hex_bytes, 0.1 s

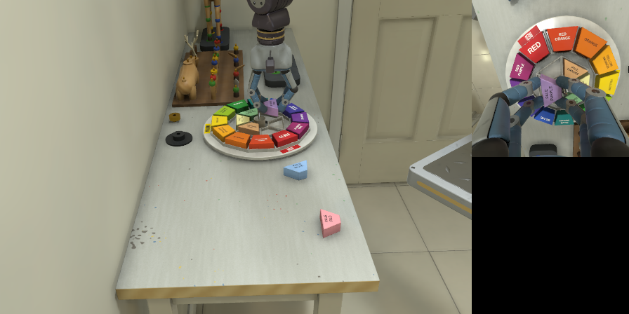R 62 469 965, 0 100 0, -100 0 6, 22, tips 18 -21 145, 18 17 146, -18 15 145, -18 -18 146. Base. Camera 550, -2 54 84, 100 5 0

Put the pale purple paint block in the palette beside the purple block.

7CD7D884F7FA81580CF16800800800800800800800800800800800800800800800
